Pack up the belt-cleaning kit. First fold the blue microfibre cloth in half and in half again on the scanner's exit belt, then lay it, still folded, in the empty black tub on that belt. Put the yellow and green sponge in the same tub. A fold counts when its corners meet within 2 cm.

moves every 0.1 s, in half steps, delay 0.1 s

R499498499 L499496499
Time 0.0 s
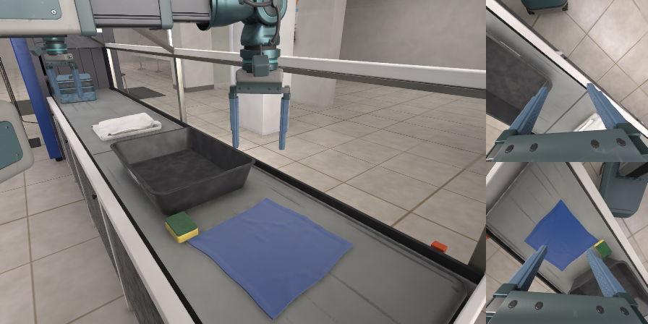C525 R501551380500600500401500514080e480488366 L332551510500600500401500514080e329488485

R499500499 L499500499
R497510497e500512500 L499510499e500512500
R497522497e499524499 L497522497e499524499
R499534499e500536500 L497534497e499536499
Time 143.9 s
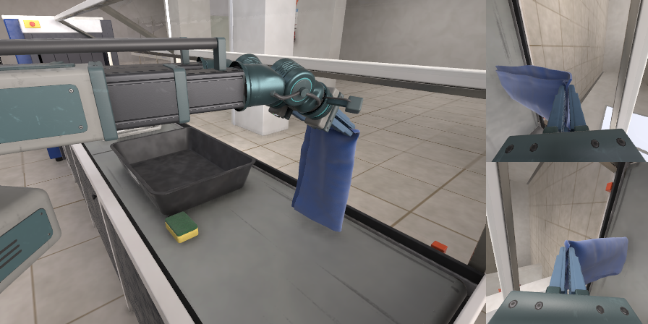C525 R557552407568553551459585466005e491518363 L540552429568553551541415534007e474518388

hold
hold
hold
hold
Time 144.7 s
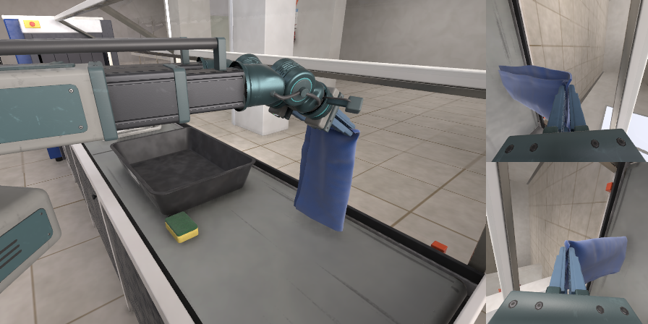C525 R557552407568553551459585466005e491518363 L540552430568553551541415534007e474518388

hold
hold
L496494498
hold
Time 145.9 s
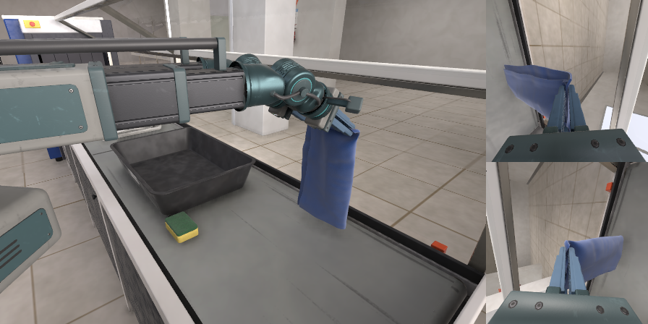C525 R557552407568553551459585466005e491518363 L540552430568553551541415534007e474518388

hold
hold
hold
hold
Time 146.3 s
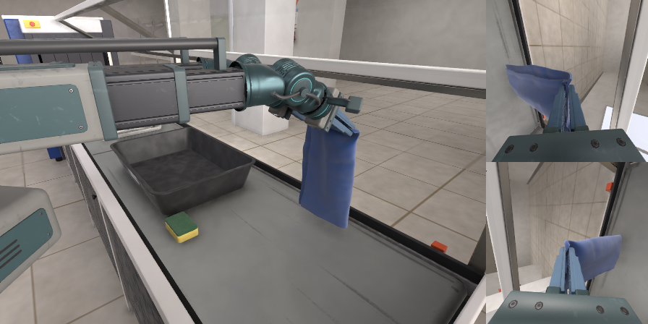C525 R557552407568553551459585466005e491518363 L540552430568553551541415534007e474518388

hold
hold
hold
R466520474491500511500 L465520475491500511500
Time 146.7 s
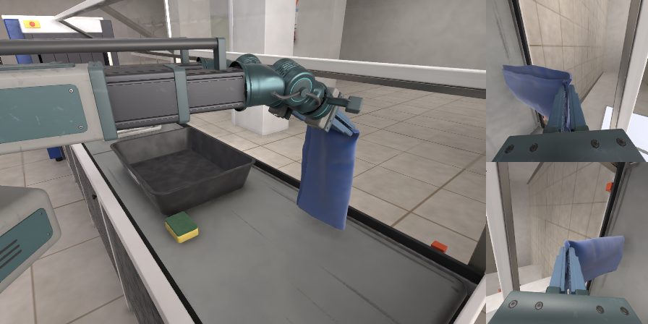C525 R557552407568553551459585466005e491518363 L540552430568553551541415534007e474518388

R434546449483500523500 L432546450483500523500
R417554437478500527500 L416554438480500529500
R417554437477500528500 L417554440480500529500
R419554438477500531500 L419552438478500530500
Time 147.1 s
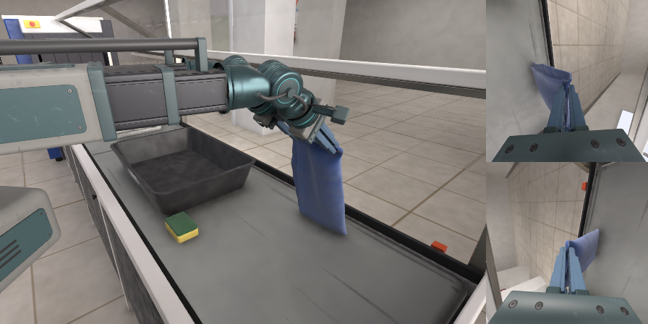C525 R544561397558568544447573456005e485518359 L527561420558569544553427543007e468518384

R419552435477500531500 L417550437477500531500
R419546435477502531500 L417546437477500531500
R417542437477502531500 L417542437477500531500
R417536437475500530500 L416536438477500531500
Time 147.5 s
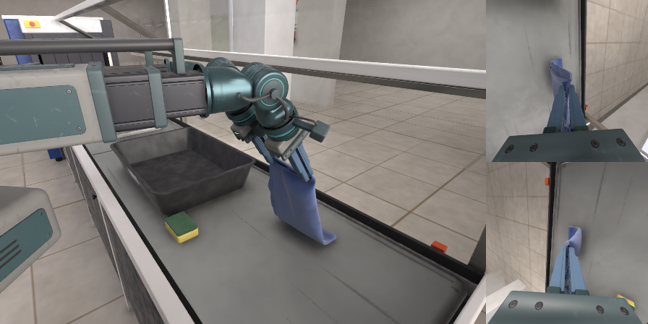C525 R527572384541585532433552447005e478518354 L510572407542585531567448553007e460518379

R417532437475500530500 L416532438477500531500
R417526437477500531500 L416526438477500531500
R417522437477500531500 L416522438477498531500
R417516437477500531500 L416516438477498531500
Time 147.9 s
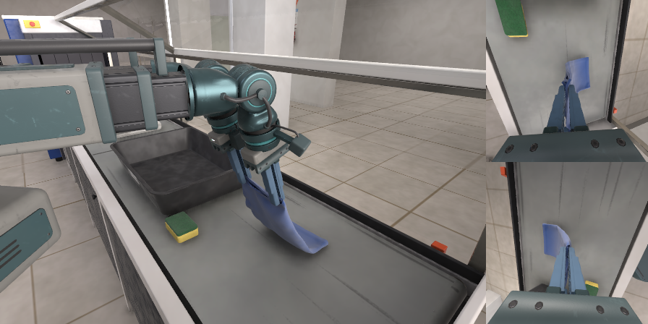C525 R507579370519597515424524439005e472518350 L490579392519597514576476560007e454518375

R417510437475500530500 L416510438477500531500
R417502437475500530500 L417504437477500531500
R420498440475500530500 L420498440477500531500
R435494451481500524500 L435494451481500524500
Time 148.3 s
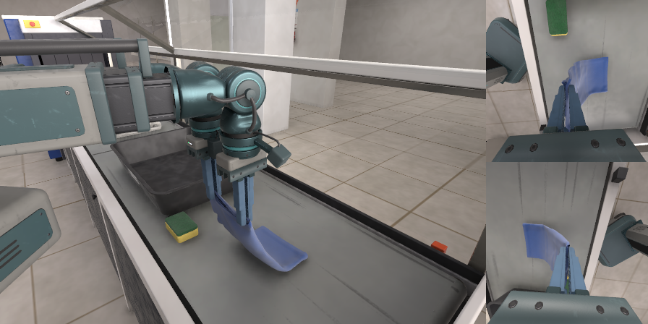C525 R490581357497600498422497438005e468518347 L473581379497600498578503562007e451518372

R455492465486500518500 L454494466486500518500
R476494481492500509500 L476494481
hold
hold
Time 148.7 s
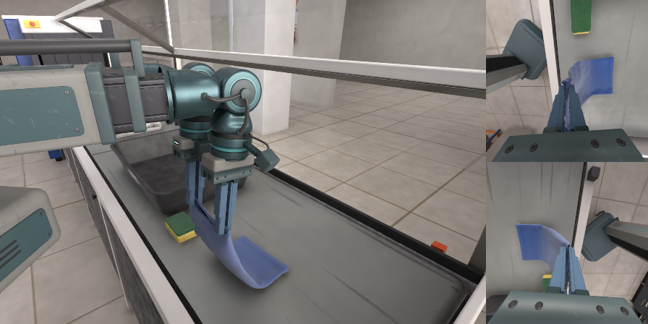C525 R484580352489599492423486438005e467518347 L467580375490599492578513562007e449518371

hold
L497496500
hold
R499494499 L497494500
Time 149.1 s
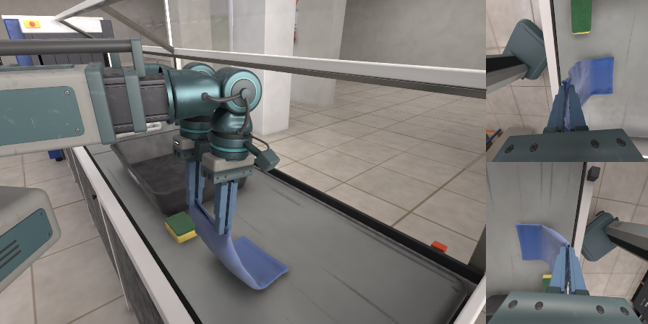C525 R484580352489599492423486438005e467518347 L467580375490599492578513562007e449518371

R499484499e501488499 L497484500e503488500
R499468499e503472500 L497468500e503472500
R499454499e503460500 L497454500e504460502
R499442499e504454502 L497442500e507454502
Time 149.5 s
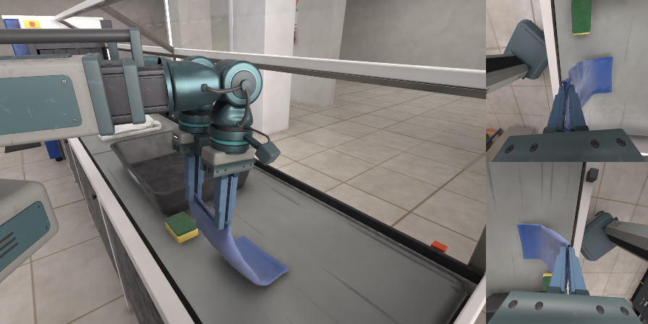C525 R484576352489599492423486438005e467515347 L467576375490599492578513562007e449515371

R497438500e505454503 L499438499e508454503
R497440500e504456502 L499440499e507456502
R499440499e503456500 L497440500e504456502
R499440499e503456500 L497440500e504456502
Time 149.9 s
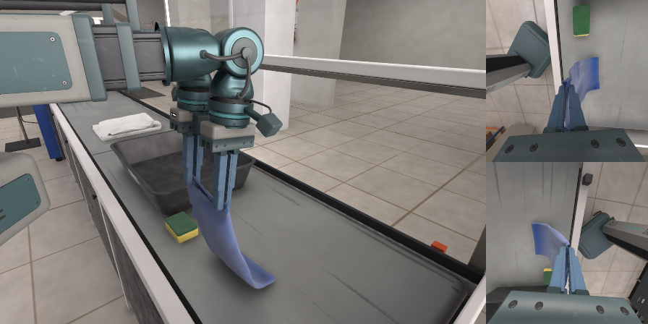C525 R484565352489599491423486438005e468503347 L467565375489599492577514562007e450503372

R499442499e503456500 L497442500e504456502
R497450500e499456499 L497450500e501456499
R497466500e499470499 L497466500e501470499
hold
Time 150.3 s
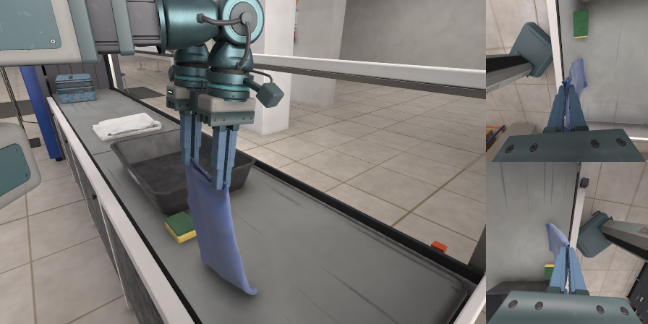C525 R484556352489599492423486438005e467493347 L467556375490599492577513562007e449493371

R499498499
hold
hold
hold
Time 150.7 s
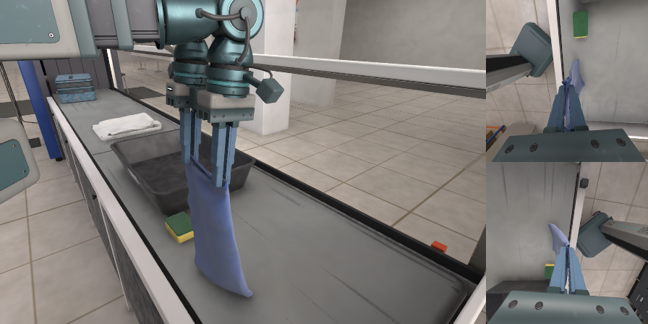C525 R484556352489599492423486438005e467494347 L467556375490599492578513562007e449494371

hold
hold
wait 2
R499506499e503510500 L497506500e504510502
R499522499e503526500 L497522500e504526502
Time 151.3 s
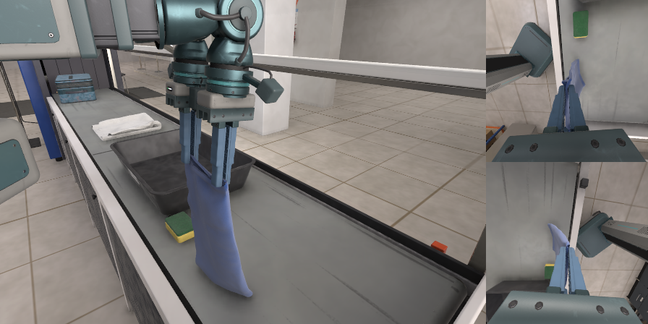C525 R484556352489599492423486438005e467494347 L467556375490599492578513562007e449494371

R499538499e501538499 L497538500e503538500
R497544500e500544500 L499542501e504544502
R497538500e501542501 L499538501e504542502
R499522499e503526500 L497522500e504526502
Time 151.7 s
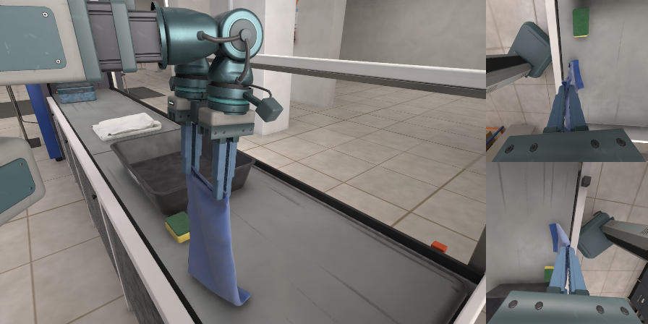C525 R484564352489599492423487438005e467503347 L467564375490599492577513562007e449503371

R499506499
hold
hold
hold
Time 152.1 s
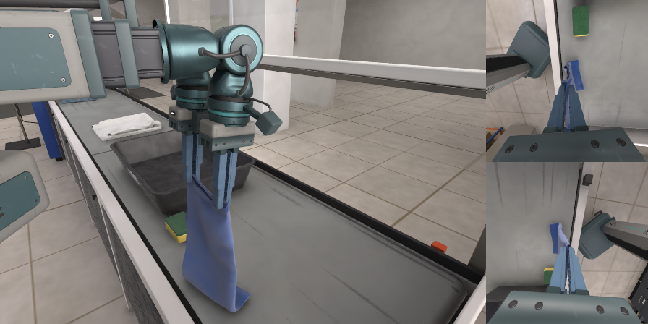C525 R484566352489599492423486438005e467504347 L467566375490599492577513562007e449504371

hold
hold
R520500517503500495500 L522500518504500496500
R545500535508500491500 L545500535508500491500
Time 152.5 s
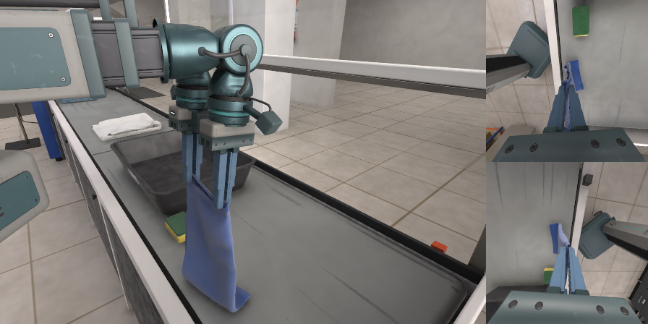C525 R484566352490599492423487438005e467504347 L467567375490599492578513562007e449504371

R557500543509500489500 L557500543509500489500
R554498540508500488500 L553498542509500489500
R541498531506500489500 L542498532508500491500
R527498522506500492500 L527498522505500493500
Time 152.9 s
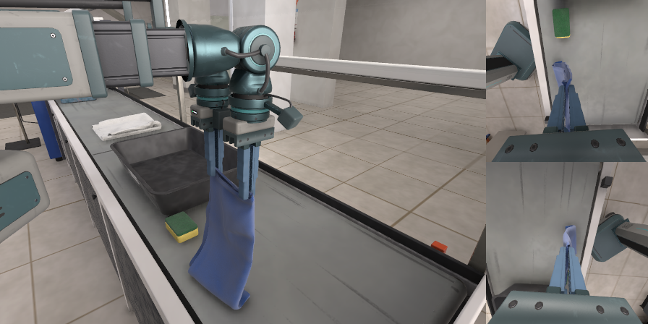C525 R496567361497600498422497438005e474504351 L479567384497600499578503562007e456504375

R512496511 L512496511503500495500
R503496503
L497496500
L497498500500500500500
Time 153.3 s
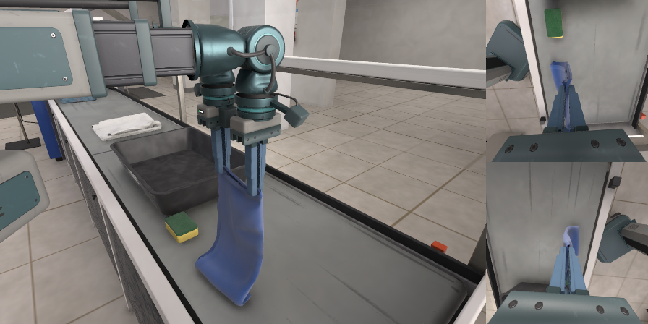C525 R499567363500600500422500438005e476504352 L482567386500600500578500562007e458504377

hold
hold
hold
hold
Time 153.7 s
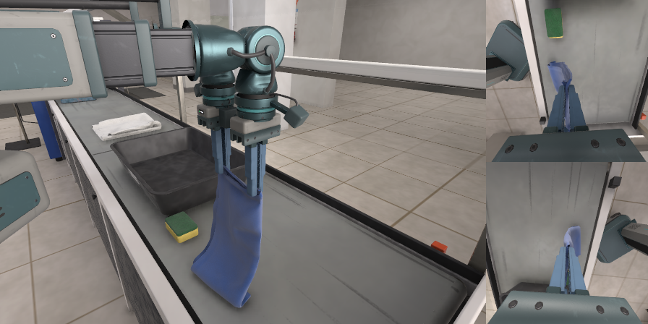C525 R499567363500600500422500438005e476504352 L482567386500600500578500562007e458504377

hold
hold
R499504499e500508500 L497504500e501508499
R499518499e500522500 L497518500e501522499
